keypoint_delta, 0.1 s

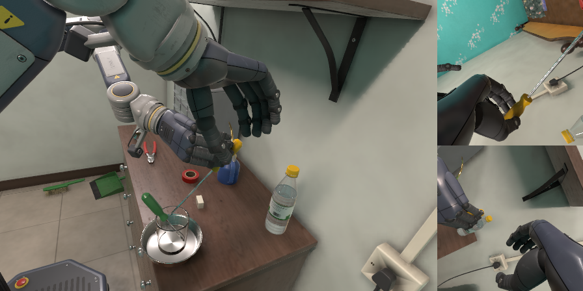R 42 144 279, 42 91 -3, 52 -21 83, 50, tips 15 14 124, 21 79 126, 4 79 125, -13 80 121, -27 82 109. L 38 247 413, 96 23 19, -19 0 98, 15, tips 15 -32 124, 21 -63 125, 4 -61 125, -13 -55 120, -28 -59 109. Camera 538, 5 49 87, 99 -11 0

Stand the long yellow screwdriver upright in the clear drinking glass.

R500500500503499504498501496t499500500i500500500m500500500r500500500l500500500 L500504500504489485498490513t501480493i499514496m500507498r500501500l500500500
